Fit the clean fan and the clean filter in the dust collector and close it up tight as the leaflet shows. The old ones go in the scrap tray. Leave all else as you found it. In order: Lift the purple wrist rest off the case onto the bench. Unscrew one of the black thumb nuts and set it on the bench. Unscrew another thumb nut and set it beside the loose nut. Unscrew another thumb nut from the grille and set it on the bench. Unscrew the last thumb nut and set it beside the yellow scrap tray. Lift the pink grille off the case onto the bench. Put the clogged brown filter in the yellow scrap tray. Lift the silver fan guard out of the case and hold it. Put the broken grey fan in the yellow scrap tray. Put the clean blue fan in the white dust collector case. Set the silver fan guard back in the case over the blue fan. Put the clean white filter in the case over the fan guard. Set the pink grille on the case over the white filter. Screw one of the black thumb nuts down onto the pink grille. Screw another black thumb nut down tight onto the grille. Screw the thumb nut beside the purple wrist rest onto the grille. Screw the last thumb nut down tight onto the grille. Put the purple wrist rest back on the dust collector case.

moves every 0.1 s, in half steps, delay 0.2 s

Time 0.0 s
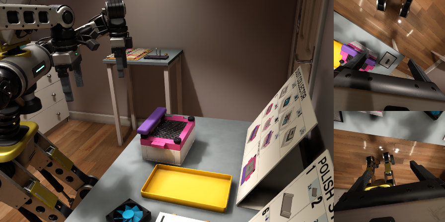C525 R426573451500600500503500400110e385512391 L454575505500600500497500600110e432540570

hold
B504500495
B513500483
B526499468
L504502498 B539498453
R502502497 B548498441
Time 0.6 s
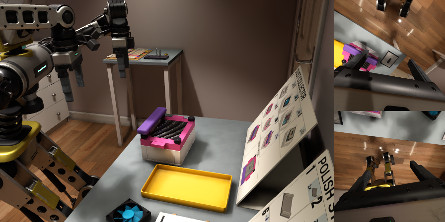C525 R427573449500600500501500400110e385512391 L456575503500600500499500600110e436540569

B554497434
L501500498 B556497432
B554497434
B548497439
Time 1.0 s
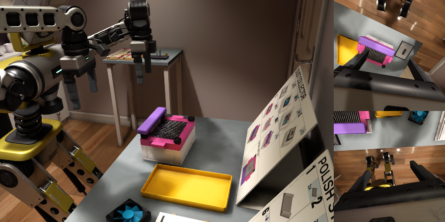C525 R439573435500600500482500402110e386513386 L479575481500600500518500598110e467540553

B540497449
B530498462
B518500478
L498498503
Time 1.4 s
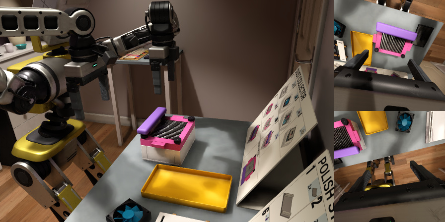C525 R447573419500600500465500406110e387513381 L494575458500600500535500594110e497540530

R500498504 L497498505
hold
hold
hold
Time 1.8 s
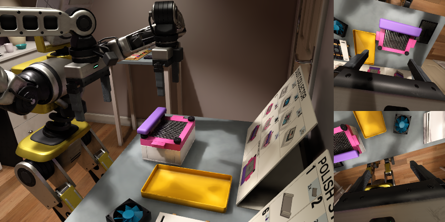C525 R448573418500600500463500407110e387512380 L496575456500600500537500593110e502540524

hold
L499502502500496500500
L496504502500490500495e498488508
L494508506500484500500e493478512
L492508507500480500489e491476516
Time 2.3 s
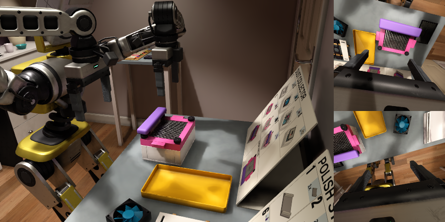C525 R448573418500600500463500407110e387512380 L496575456500600500536500593110e502540525

L491512508500474500500
L490514510500470500495
L491516511500468500500
L491516511500468500494
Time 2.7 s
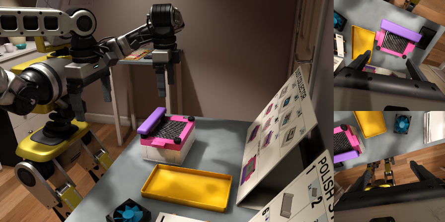C525 R448573418500600500463500407110e387512380 L494577457500600500521500598099e501536528

L490514510500468500500
L488514509500468500495
L490514510500470500500e499492511
L490516510499470502494
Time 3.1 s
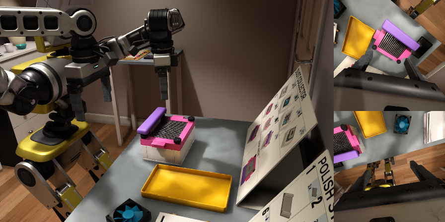C525 R448573418500600500463500407110e387512380 L492581459500600500497500600088e501536530

L490516510499468502500
L492516509500468500495
L492514509500468500500
L490514510500468500494
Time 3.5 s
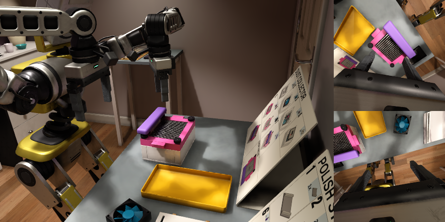C525 R448573418500600500463500407110e387512380 L490584462500600500473500596077e501536533

L489516512500468500500
L489516512502468501495
L490516510500468500500
L489518507500470500500
